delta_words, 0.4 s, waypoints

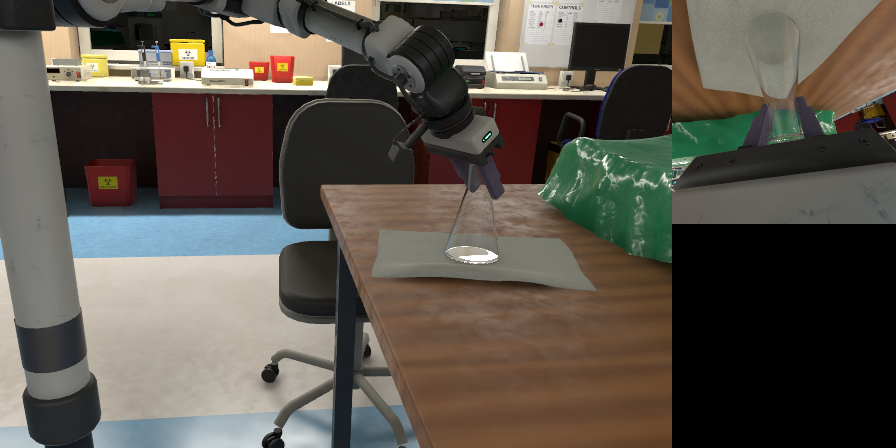R 223 195 814, 52 79 32, -53 0 85, 36. Camera 305, 1 30 95, 100 -3 0

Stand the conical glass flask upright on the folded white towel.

R right 0 tipaway 0 open 30
